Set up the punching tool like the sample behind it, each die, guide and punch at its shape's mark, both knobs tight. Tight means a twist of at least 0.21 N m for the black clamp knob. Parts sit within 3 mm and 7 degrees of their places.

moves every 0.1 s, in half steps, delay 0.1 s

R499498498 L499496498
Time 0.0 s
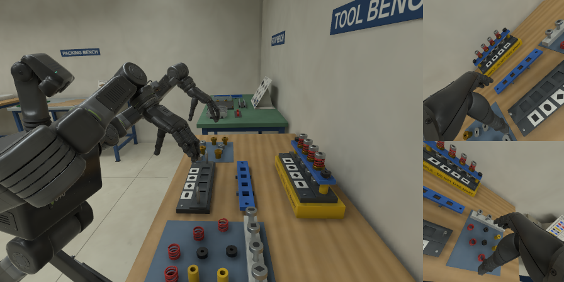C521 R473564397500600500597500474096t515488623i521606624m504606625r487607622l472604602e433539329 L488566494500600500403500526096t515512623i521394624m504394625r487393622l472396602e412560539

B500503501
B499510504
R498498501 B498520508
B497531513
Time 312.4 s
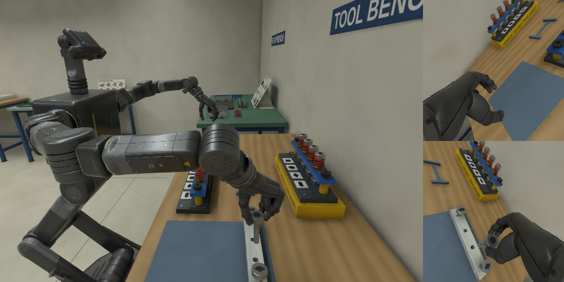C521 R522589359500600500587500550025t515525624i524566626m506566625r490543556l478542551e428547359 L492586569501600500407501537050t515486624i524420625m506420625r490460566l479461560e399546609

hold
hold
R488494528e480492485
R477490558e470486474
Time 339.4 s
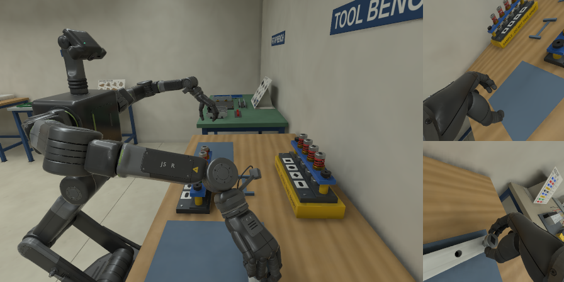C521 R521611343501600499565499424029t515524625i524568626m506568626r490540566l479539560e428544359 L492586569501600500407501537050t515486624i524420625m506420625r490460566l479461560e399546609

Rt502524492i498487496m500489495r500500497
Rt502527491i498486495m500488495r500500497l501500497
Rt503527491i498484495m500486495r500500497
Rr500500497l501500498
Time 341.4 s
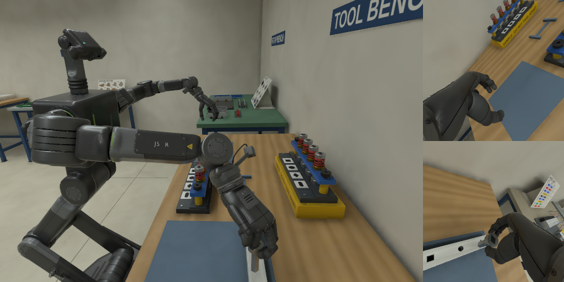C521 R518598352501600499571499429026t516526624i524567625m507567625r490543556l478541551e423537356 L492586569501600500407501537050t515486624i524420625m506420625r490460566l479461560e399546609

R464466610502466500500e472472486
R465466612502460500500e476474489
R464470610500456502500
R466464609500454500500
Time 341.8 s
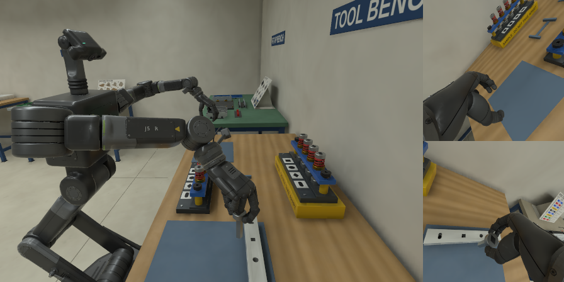C521 R512592374501600499586499450026t516526624i524567625m507567625r490543556l478541551e418532354 L492586569501600500407501537050t515486624i524420625m506420625r490460566l479461560e399546609

R465466612500452502500
R465466612502450502500e492486499
R462466610502448500500e497480504
R462464608502448500500
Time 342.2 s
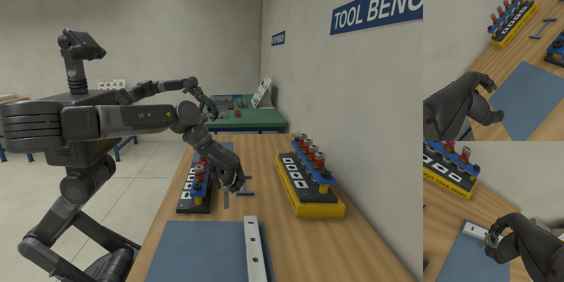C521 R505585396501600499598499481026t516526624i524567625m507566625r490543556l478541551e417529354 L492586569501600500407501537050t515486624i524420625m506420625r490460566l479461560e399546609

R462464608500448500500
R464466608500448500500
R464468608502450500500
R464468606502452502500e519480524
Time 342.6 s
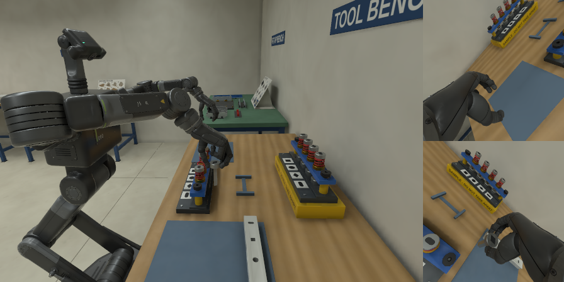C521 R497579417501600500599499517026t516526624i524567625m507566625r490543556l478541551e419526356 L492586569501600500407501537050t515486624i524420625m506420625r490460566l479461560e399546609

R464468606500454502500e524478529
R464468606500456500500e529478534
R464468608502458500500e531480538
R464472606502462500500
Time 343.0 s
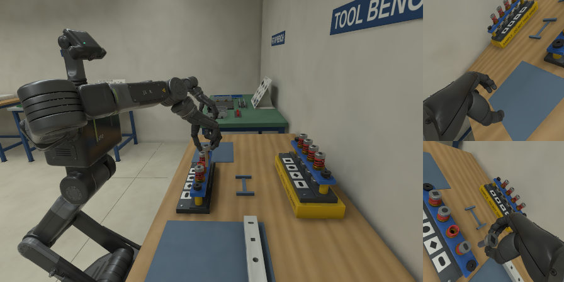C521 R491573439501600500589500546026t516526624i524567625m507566625r490543556l478541551e424522363 L492586569501600500407501537050t515486624i524420625m506420625r490460566l479461560e399546609

R468494595502468500500
R474520576500474500500
R484538545502484500500
R494540517502492500500
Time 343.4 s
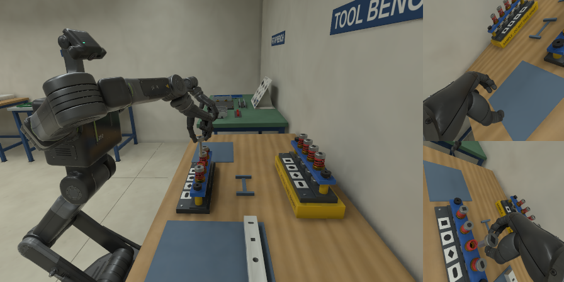C521 R486576455501600500579500562026t516526624i524567625m507566625r490543556l478541551e431522370 L492586569501600500407501537050t515486624i524420625m506420625r490460566l479461560e399546609

R498526498
R499508496500498500500
hold
hold
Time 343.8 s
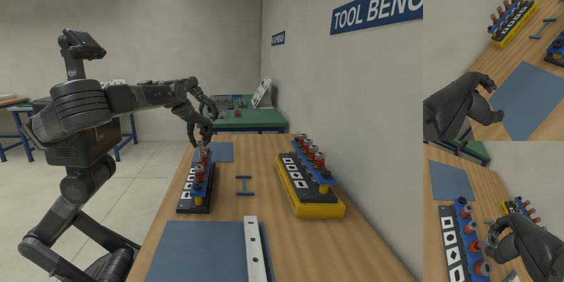C521 R486579455501600500578499563026t516526624i524567625m507566625r490543556l478541551e432524370 L492586569501600500407501537050t515486624i524420625m506420625r490460566l479461560e399546609

hold
hold
hold
R497496494
hold
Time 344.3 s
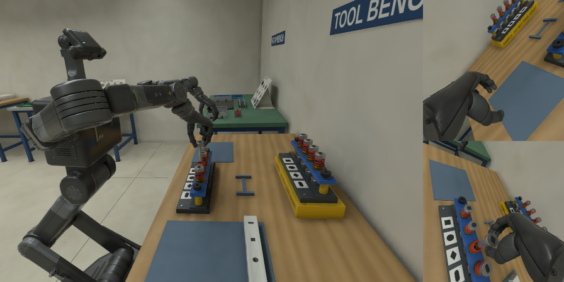C521 R486579455501600500578499563026t516526624i524567625m507566625r490543556l478541551e432524369 L492586569501600500407501537050t515486624i524420625m506420625r490460566l479461560e399546609

hold
hold
R498502498
R498510498502498498500
R498520498e502504502
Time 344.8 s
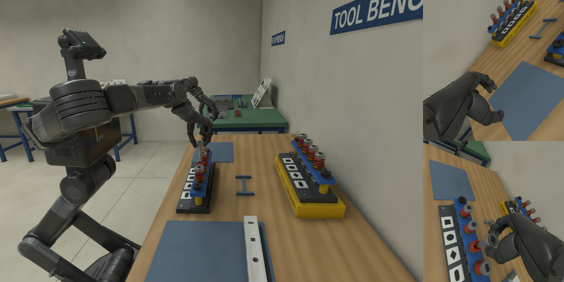C521 R486580455501600500577499563026t516526624i524567625m507566625r490543556l478541551e431525369 L492586569501600500407501537050t515486624i524420625m506420625r490460566l479461560e399546609

R498524498
R498522498500500500500
R498518500
R500512498
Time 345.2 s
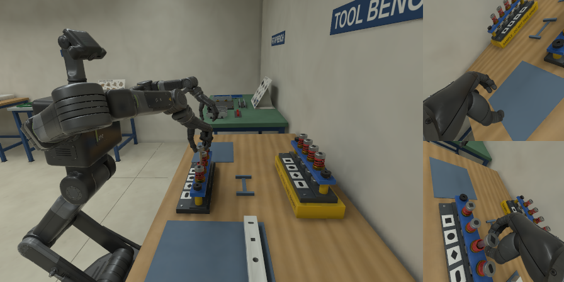C521 R486585455501600501577499563026t516526624i524567625m507566625r490543556l478541551e432526369 L492586569501600500407501537050t515486624i524420625m506420625r490460566l479461560e399546609

R500510498
R498508498
R498506498
R498504498
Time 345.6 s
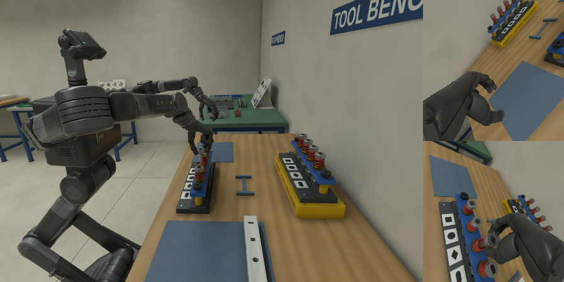C521 R486587455501600501577499563026t516526624i524567625m507566625r490543556l478541551e433527369 L492586569501600500407501537050t515486624i524420625m506420625r490460566l479461560e399546609

R498504498
R498504498
R498504498
hold
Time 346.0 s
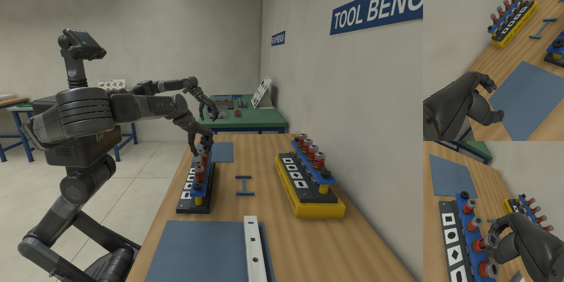C521 R486589455501600501577499563026t516526624i524567625m507566625r490543556l478541551e433528369 L492586569501600500407501537050t515486624i524420625m506420625r490460566l479461560e399546609

hold
hold
R498510498
R498524498
R498534498
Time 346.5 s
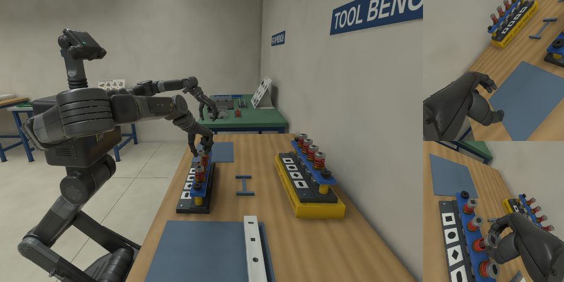C521 R486590455501600501577499564026t516526624i524567625m507566625r490543556l478541551e433529369 L492586569501600500407501537050t515486624i524420625m506420625r490460566l479461560e399546609

R498530498
R498524498
R498518498t502521494i498488497m499491497
R498508498t501507498i499496499m500497499
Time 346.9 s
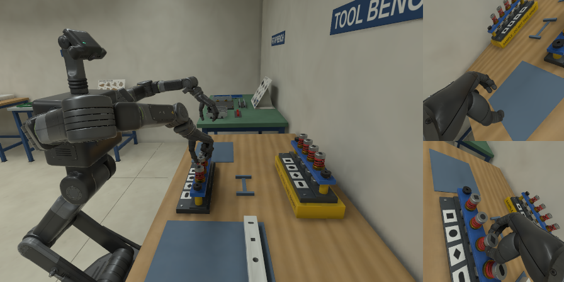C521 R486596455501600501577499564026t516526624i524567625m507566625r490543556l478541551e434532369 L492586569501600500407501537050t515486624i524420625m506420625r490460566l479461560e399546609

Rt500499500i500501500m500501500
R498498498t500499500i500501500
Rt500499500i500502500m500502500
Rt500498500i500502500m500502500
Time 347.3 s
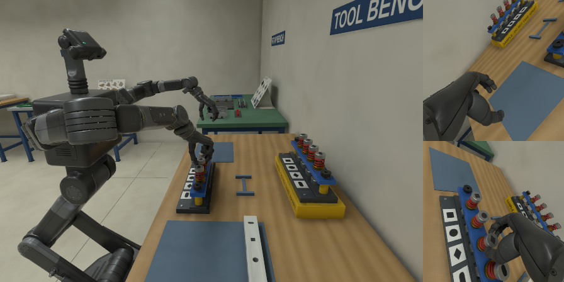C521 R486597455501600501577499563030t516523624i524569626m506568625r490543556l478541551e435533369 L492586569501600500407501537050t515486624i524420625m506420625r490460566l479461560e399546609

Rt500495500i500505500m500506500r500499501l500499501
Rt500494500i500506500m500507500r500499502l501498503
Rr500498506l500498505
Rt499498500i499502500r500499504
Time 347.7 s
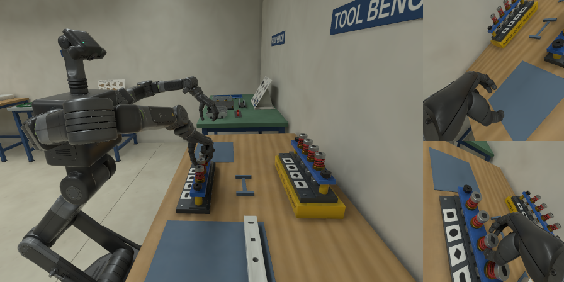C521 R486597455501600501577499563042t516518624i524575626m506575625r490542558l479540553e435533369 L492586569501600500407501537050t515486624i524420625m506420625r490460566l479461560e399546609

Rr500497504l500500502
Rr500498503l500501503
Rr500499503
Rl501500502
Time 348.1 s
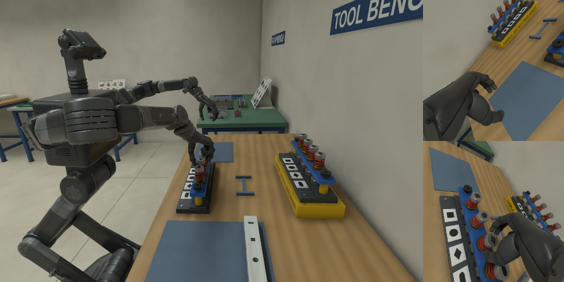C521 R486597455501600501577499563044t515517624i524576626m506576625r490539563l478540557e435533369 L492586569501600500407501537050t515486624i524420625m506420625r490460566l479461560e399546609

Rr500500502l501500501
Rr500501501
R497484496r500501501l500499501e496484503
R497462496
R491442481500502500500
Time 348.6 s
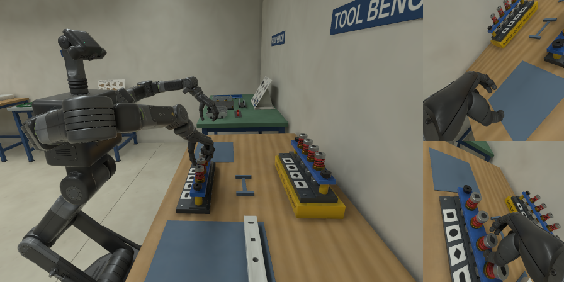C521 R486594455501600501577499564044t515517624i523576626m506576625r490540566l479539559e434530369 L492586569501600500407501537050t515486624i524420625m506420625r490460566l479461560e399546609

R484436454500508500500
R474442423500512500500
R465460406500516500500
R462474396500518502500e420502432
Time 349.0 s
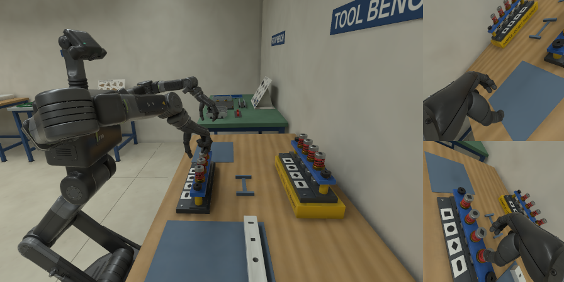C521 R482584442502600501582498558044t515517624i523576626m506576625r490540566l478539559e423527359 L492586569501600500407501537050t515486624i524420625m506420625r490460566l479461560e399546609

R462484396500520502500e417506436
R462486396500520502500
R462486398498522500500
R462486398498522500500
